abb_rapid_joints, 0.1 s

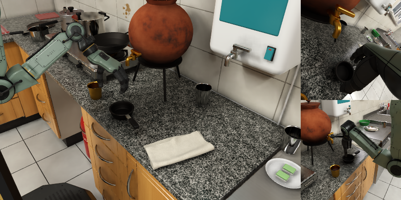R joints 2 -15 135 -30 -94 44, 411 -104 132, 0 -2 -100, 57 -82 1, 90, tips 20 2 149, 27 111 150, 5 111 150, -16 111 145. Torso joints 763. Camera -60 -937 679, 53 65 -55, 77 -63 0
MoveAbsJ [2.5,-15.3,134.9,-29.5,-94.0,43.8], vmax, fine, tool0;
g_MoveTo 89.9;
Set_thumb [19.6,2.0,149.1];
Set_index [26.8,110.9,150.2];
Set_middle [5.0,111.2,150.0];
Set_ring [-16.2,111.4,145.2];
Set_torso [762.6];

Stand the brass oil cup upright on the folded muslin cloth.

MoveAbsJ [-7.2,-14.9,134.7,-32.8,-98.9,50.9], vmax, fine, tool0;
Set_thumb [19.8,1.8,149.2];
Set_index [26.9,110.6,150.3];
Set_middle [5.0,111.9,150.0];
Set_ring [-16.3,111.8,145.2];
